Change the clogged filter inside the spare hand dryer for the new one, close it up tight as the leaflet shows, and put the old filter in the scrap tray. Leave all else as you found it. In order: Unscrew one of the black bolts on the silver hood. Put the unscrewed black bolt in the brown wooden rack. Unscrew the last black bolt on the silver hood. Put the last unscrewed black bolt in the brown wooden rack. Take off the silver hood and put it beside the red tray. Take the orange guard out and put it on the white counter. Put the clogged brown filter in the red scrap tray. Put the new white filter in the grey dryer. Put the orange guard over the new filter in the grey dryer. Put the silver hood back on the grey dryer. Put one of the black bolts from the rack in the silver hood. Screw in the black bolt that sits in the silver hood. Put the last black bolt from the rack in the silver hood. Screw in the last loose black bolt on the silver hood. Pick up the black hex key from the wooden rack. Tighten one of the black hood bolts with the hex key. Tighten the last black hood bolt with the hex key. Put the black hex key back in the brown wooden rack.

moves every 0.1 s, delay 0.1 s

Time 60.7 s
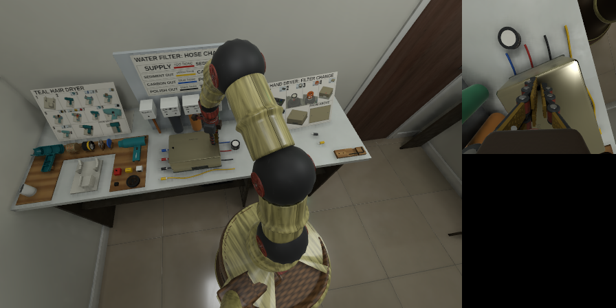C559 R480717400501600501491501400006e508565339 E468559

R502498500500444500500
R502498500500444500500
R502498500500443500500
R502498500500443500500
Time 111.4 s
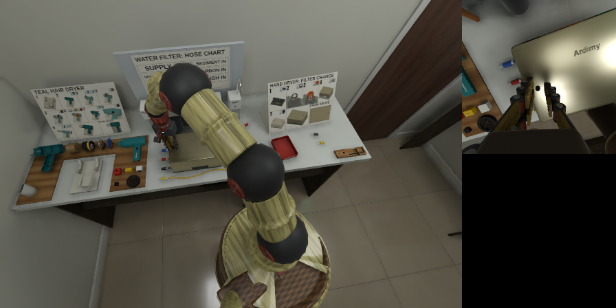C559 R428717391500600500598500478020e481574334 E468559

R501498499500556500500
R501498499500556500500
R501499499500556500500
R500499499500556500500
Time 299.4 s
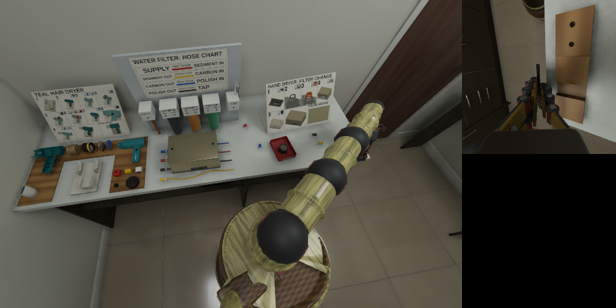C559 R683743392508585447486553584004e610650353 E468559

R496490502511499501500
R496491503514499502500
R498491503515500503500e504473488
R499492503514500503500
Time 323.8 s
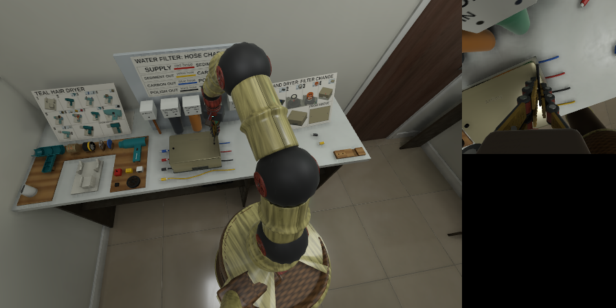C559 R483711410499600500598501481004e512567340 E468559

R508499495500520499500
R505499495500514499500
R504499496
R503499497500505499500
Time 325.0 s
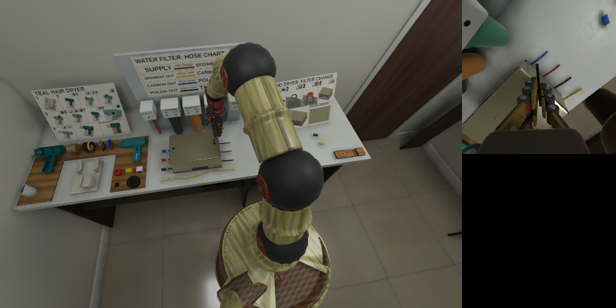C559 R486711408499600500585501447004e513566338 E468559

R505498493500516499500
R504498494500512499500
R502498495500508499500
hold
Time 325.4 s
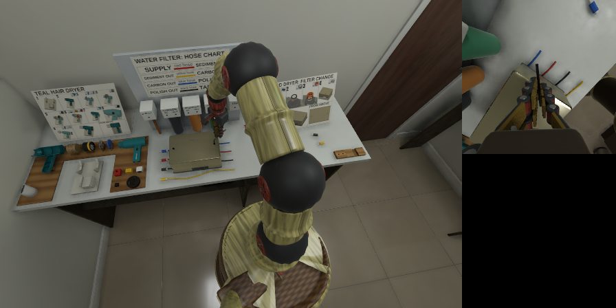C559 R488711407499600501573501431004e514565337 E468559

R501498497
hold
hold
R500498498500501500500
R500498498500498500500
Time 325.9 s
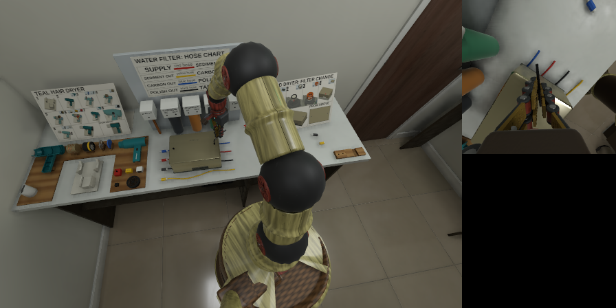C559 R488711407500600500571501430004e514565337 E468559

R499497499500496499500
R498496500500494499500
R498494500501494500500
R499492500
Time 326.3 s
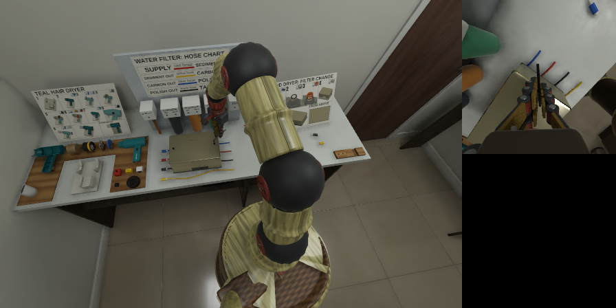C559 R488711407500600500575500434004e513566338 E468559

R503487499500497501500
R511485499499495500500
R526484500499490500500
R540486500500485500500
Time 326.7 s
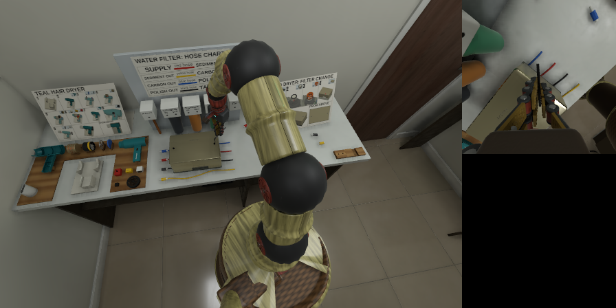C559 R489707408500600501579501439004e515563336 E468559

R554490500500480500500
R562494499500476499500
R565497499500474499500
R564499499500474499500
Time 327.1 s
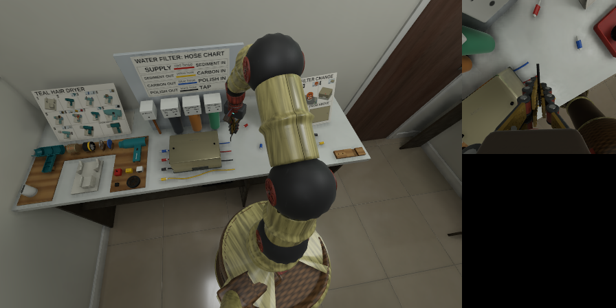C559 R510703408499600501593501464004e526559334 E468559

R565500499500474499500
R566500500500474498500
R565500501500474498500
R564500501500474499500
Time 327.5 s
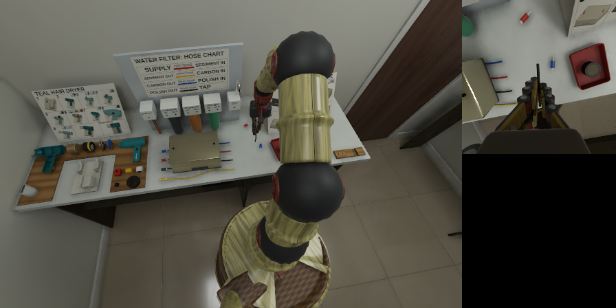C559 R538703409498600500600502503004e538559334 E468559

R565499501500474499500
R565499500501474498500
R565499500501474498500
R564500499500474499500
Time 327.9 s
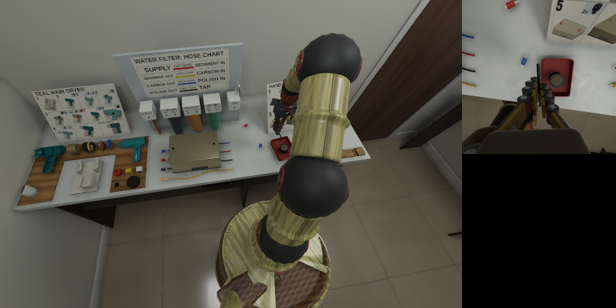C559 R566704410498600500592501540004e551560336 E468559

R564502499500474499500
R565505499500474498500
R565507499500474498500
R563509498500475499500
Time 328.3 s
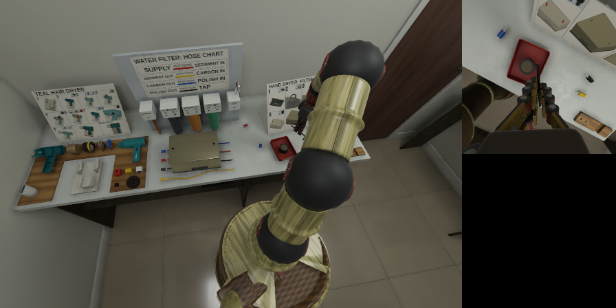C559 R590705411498600500573501569004e564565338 E468559

R563511499501475499500
R564512499501475499500
R564513499501474498500
R563513500501474498500
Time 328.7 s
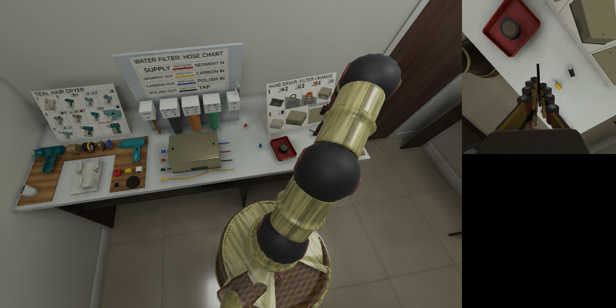C559 R621710411498600499538501593004e579574341 E468559

R562514500500475499500
R562514500500476499500
R561513500501479499500
R558513500501483498500
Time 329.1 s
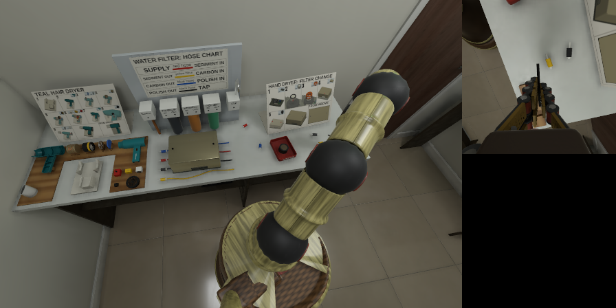C559 R648717412498600499501501600004e594587344 E468559

R552515499501489498500
R545519499501495499500
R537521500501498499500
R529522501
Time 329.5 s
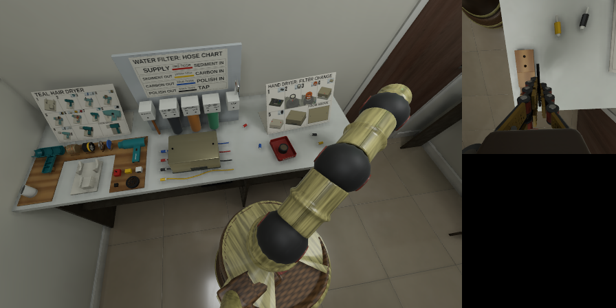C559 R670724412499600499484501599004e606604345 E468559

R518521501
R508519501
R501514499
R500508496
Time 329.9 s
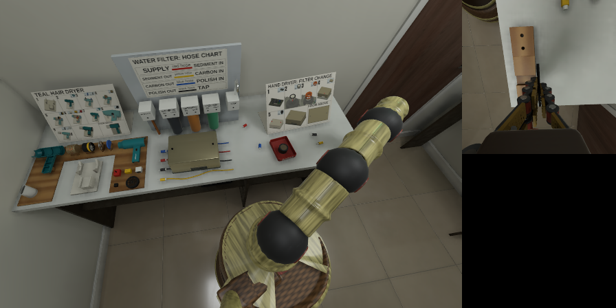C559 R679734413499600499483500599004e611617346 E468559

R500504493
R501503490
R501504489
R501505488
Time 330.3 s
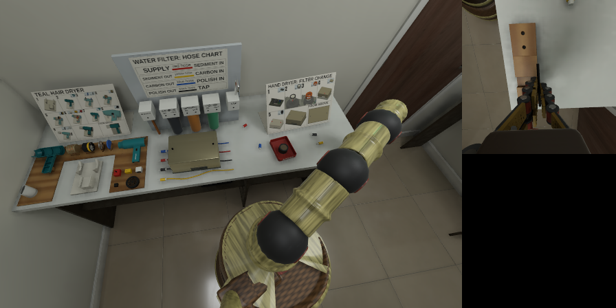C559 R680737411500600500482500598004e612618345 E468559

R500507487
R500507487
R500507487
R501504489
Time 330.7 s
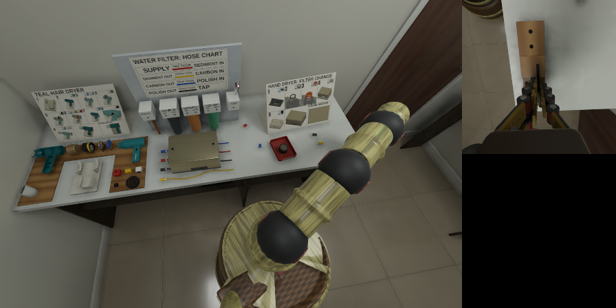C559 R681740407500600500483500599004e613618343 E468559

R501502489
R500502488
R500502489
R500501492
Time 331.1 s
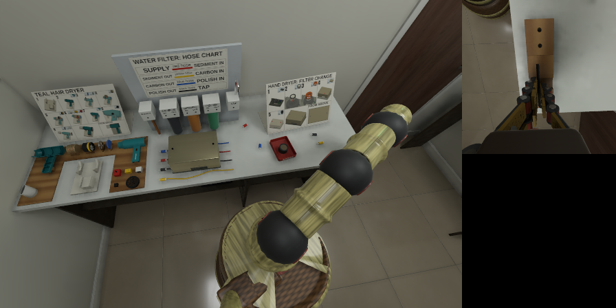C559 R681742403500600500483500598004e614617342 E468559

hold
hold
hold
R498499498500500500514
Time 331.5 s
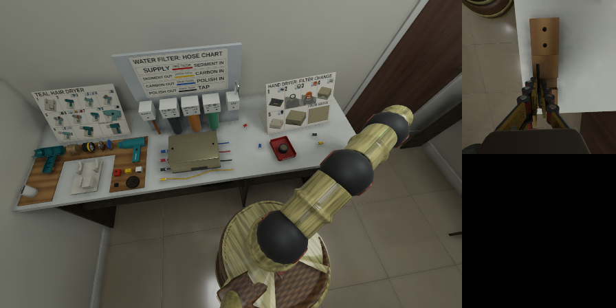C559 R682742402500600500483500599004e614616341 E468559

R499499498500500500510
Re501514502
R499499499
hold
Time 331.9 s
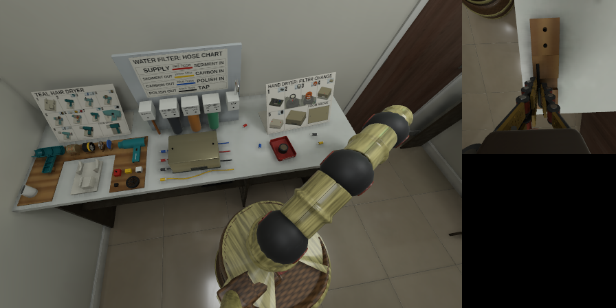C559 R682742402500600500483500599009e614617341 E468559

hold
R499497498
R499494498
R499488497500500500500
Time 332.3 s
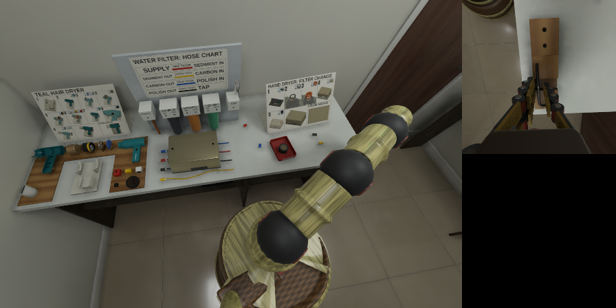C559 R681742402500600500483500599016e614617341 E468559

R499481496
R500474493500500500524
R500467491
R501465489
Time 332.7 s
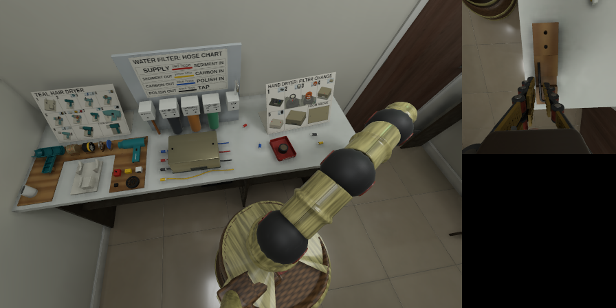C559 R681736400500600500483500599016e613611340 E468559

R501468488
R501475490
R501482493
R501490496
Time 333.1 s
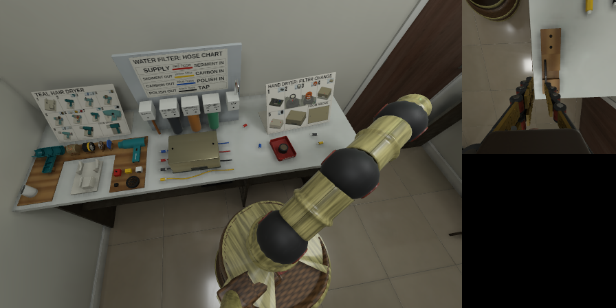C559 R682723397500600500483500599025e611600336 E468559

R500495498
hold
hold
hold
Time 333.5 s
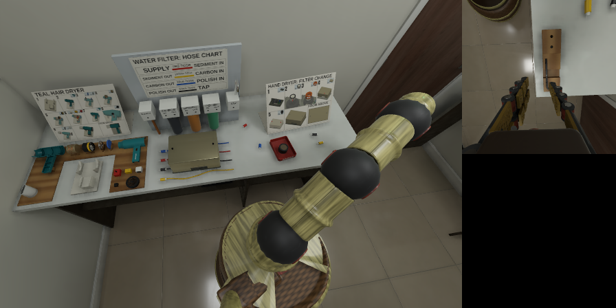C559 R682721396500600500483500599040e611599336 E468559

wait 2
R498498498
hold
R498498498
hold
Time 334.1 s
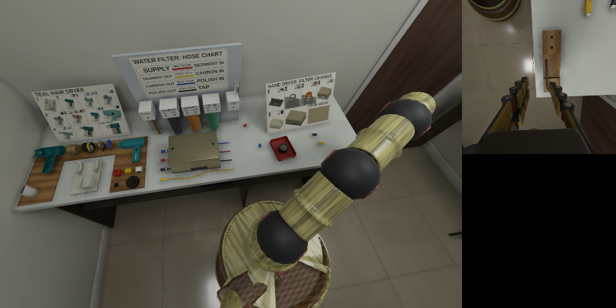C559 R682721396500600500483500599040e611599336 E468559

hold
hold
hold
hold
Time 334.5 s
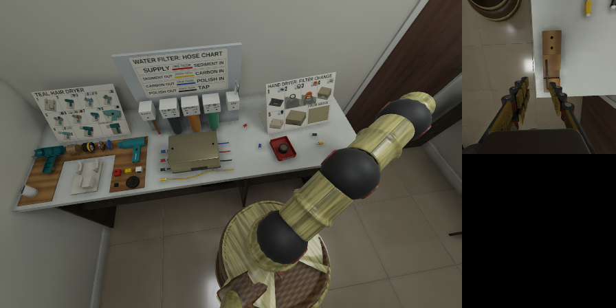C559 R682721396500600500483500599040e611599336 E468559

hold
hold
hold
hold
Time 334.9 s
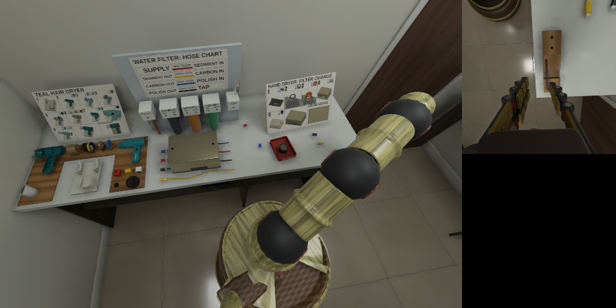C559 R682721396500600500483500599040e611599336 E468559

done
